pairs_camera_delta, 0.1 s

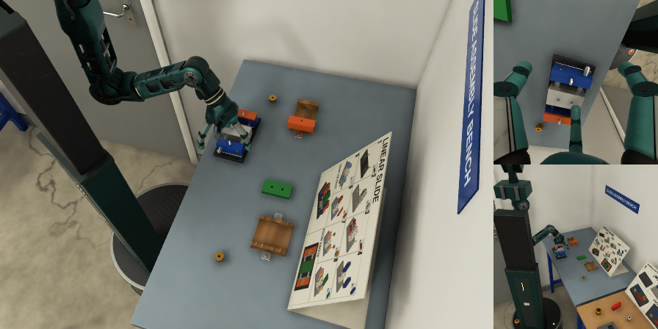R -63 -89 1299, 6 53 85, -83 -44 34, 119, tips 0 -82 153, 70 40 153, -35 20 152. Base. Camera 1128, -6 -54 -84

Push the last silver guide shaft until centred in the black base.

position x=-12 y=+18 z=-11 rotation rx=-1.2 ry=-4.0 rz=-6.3 grip=-1 thumb thumb_x=+0 thumb_y=+0 thumb_z=+0 index index_x=+0 index_y=+0 index_z=+0 middle middle_x=+0 middle_y=+0 middle_z=+0 | base forward=+0 left=+0 turn_left=+0.0
